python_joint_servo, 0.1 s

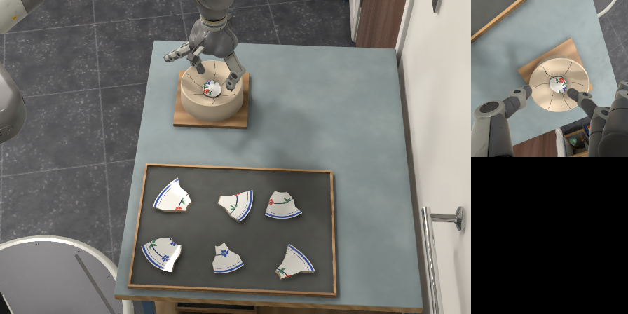R joints 14 55 15 93 -32 40 -108, 645 -23 931, 0 1 -100, -35 94 0, 68, tips 0 -46 176, 30 124 157, 0 45 179, -30 117 164. Torso joints 931. Base. Camera -72 -1169 2359, 34 50 -79, 83 -56 0
arm.servo_j([0.241, 0.957, 0.269, 1.624, -0.561, 0.705, -1.879])
arm.gripper.move(0.068)
arm.move_thumb(0.000, -0.046, 0.176)
arm.move_index(0.030, 0.124, 0.157)
arm.move_middle(0.000, 0.045, 0.179)
arm.move_ring(-0.030, 0.117, 0.164)
torso.move(0.931)
base.move(0.000, 0.000, 0.000)

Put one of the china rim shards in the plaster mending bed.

arm.servo_j([0.287, 0.943, 0.207, 1.630, -0.459, 0.696, -1.674])
arm.gripper.move(0.079)
arm.move_thumb(0.000, -0.052, 0.176)
arm.move_index(0.030, 0.125, 0.157)
arm.move_middle(0.000, 0.050, 0.178)
arm.move_ring(-0.030, 0.122, 0.159)
